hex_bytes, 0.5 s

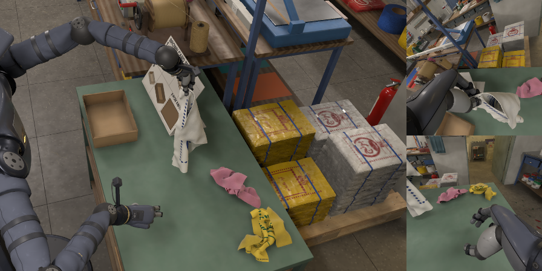R -64 1238 823, 4 79 61, 100 0 -7, 46, tips 15 16 124, 24 77 125, 6 77 125, -10 40 66, -21 39 59. L 52 977 1168, 7 100 -4, -52 0 -86, 0, tips 15 -39 125, 25 -48 125, 6 -48 126, -10 -43 56, -22 -42 51. Base. Camera 2270, 8 72 69, 99 -11 0

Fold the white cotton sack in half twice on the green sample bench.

B827E58486D48C595A7A28017E58007F98257FF7FA814803800800800800800800800800800800800800FFF800800800800800800800800800800800800800800800800800800
